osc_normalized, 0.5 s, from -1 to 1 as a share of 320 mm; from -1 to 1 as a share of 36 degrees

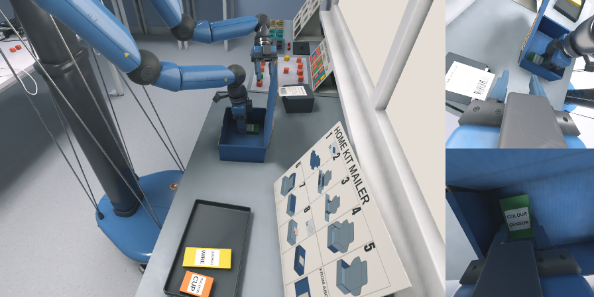R 477 98 20, 14 0 -99, 6 -100 0, 50. L 545 256 157, 17 -69 -71, -94 -33 9, 45. Base. Camera 584 -740 675, -17 72 -67, 98 19 -4

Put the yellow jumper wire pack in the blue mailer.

[-0.003, 0.000, 0.000, 0.000, 0.000, 0.000, -0.39, 0.000, 0.000, 0.000, 0.000, 0.000, 0.000, 0.03, 0.000, 0.000, 0.000]
